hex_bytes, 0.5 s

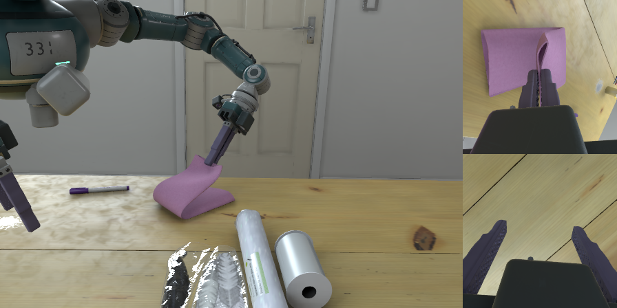R -308 315 613, 22 95 21, 70 0 -72, 80. L -37 362 968, -45 73 -52, -48 -68 -55, 3. Camera 452, 1 33 94, 100 -2 0

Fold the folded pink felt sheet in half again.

8008008008008008000068016888547D27CB81FF50
